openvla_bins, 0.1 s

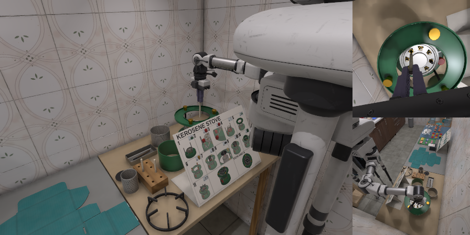R 134 -99 1110, 5 89 45, 53 36 -77, 8. Base. Camera 671, -5 -89 -45

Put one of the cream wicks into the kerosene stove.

128 131 129 128 128 128 14 128 128 128
